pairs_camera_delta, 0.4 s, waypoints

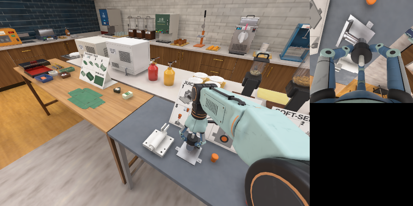R 175 170 599, 0 81 59, -52 50 -69, 42, tips 0 -29 146, 26 14 146, -24 14 145. Base. Camera 622, 0 -81 -59

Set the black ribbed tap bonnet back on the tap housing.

position x=-1 y=+7 z=+5 grip=-15 thumb thumb_x=+0 thumb_y=+20 thumb_z=-9 index index_x=-24 index_y=-16 index_z=-13 middle middle_x=+24 middle_y=-14 middle_z=-12 | base forward=+0 left=+0 turn_left=+0.0
